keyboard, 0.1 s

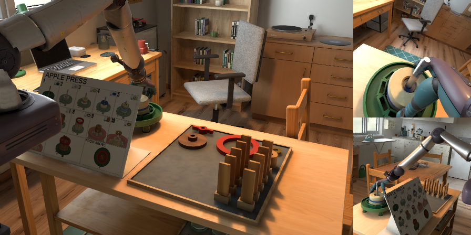R -160 535 1363, -27 95 17, 49 -2 87, 96, tips 15 -19 119, 21 110 123, 4 113 122, -13 114 118, -28 111 98. Base. Camera 651, 0 41 91, 100 -1 0

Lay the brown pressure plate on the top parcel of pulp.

> d4 r7 s3
